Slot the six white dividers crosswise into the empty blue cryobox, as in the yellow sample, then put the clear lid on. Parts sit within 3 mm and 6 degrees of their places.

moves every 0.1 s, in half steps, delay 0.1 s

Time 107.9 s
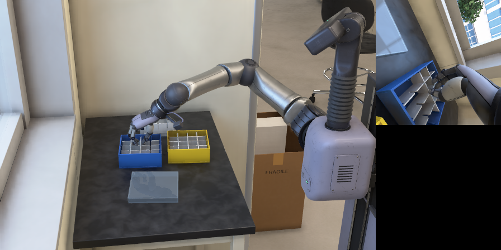C527 R464695614485597521403489480008t514529604i521551605m505549605r492536548e551656658

R521428519485520509500r500499505
R526454532479530512500t499499500r500499504e532506530
R529480540475536514500r500499503
R529496544473538516500r500499502
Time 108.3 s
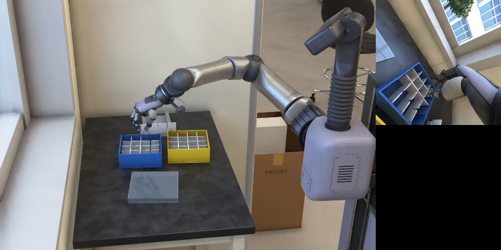C527 R467684617483597515402484492009t513528605i520550606m505551606r492534553e555653660

R529504544473540516500
R529506544473540516500
R529506544473540516500
R531508544473540516500
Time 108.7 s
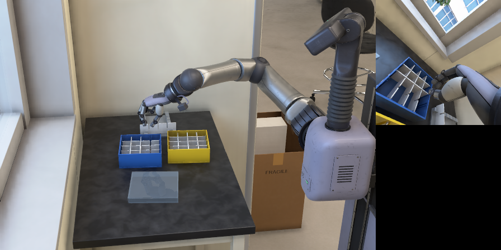C527 R471685624477597505404476516010t513528604i520550606m505551606r492534555e561657666

R531508546473540516500
R531508544473540516500
R529508544473540516500
R529508544471540516500
